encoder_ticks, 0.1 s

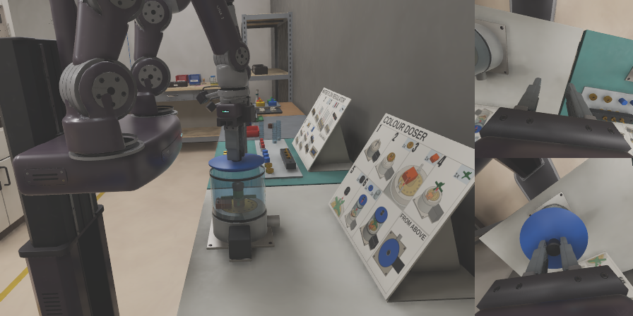R joints -41 16 16 123 -1 26 63, 289 9 211, -1 -1 -100, 36 93 -1, 27. L joints 14 9 34 125 0 11 -14, 305 252 162, 1 0 -100, 0 100 0, 50. Torso joints 829. Base. Camera 306 -812 443, -2 96 -29, 100 0 -5
1581,2225,2229,3445,2041,2348,2760,27,2210,2151,2430,3473,2049,2178,1884,50,829,0,0,2048

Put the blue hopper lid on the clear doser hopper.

1581,2234,2236,3443,2042,2333,2758,15,2210,2151,2430,3473,2049,2178,1883,50,829,0,0,2048
